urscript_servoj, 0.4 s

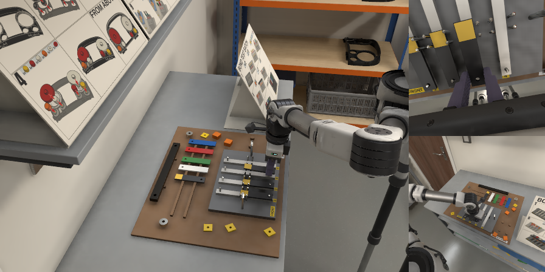R joints -74 108 97 139 88 70 -64, 574 34 60, 8 1 -100, 1 -100 -1, 24. Torso joints 653. Base. Camera 573 1006 915, 17 -78 -60, -98 -20 -2
servoj([-1.2984, 1.8887, 1.6937, 2.4304, 1.5314, 1.2201, -1.1248])
rq_move(199)
set_torso([0.653])
set_base([0.000, 0.000, 0.0000])

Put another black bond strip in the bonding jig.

servoj([-1.2973, 1.8854, 1.7014, 2.4371, 1.5400, 1.2171, -1.1322])
rq_move(220)
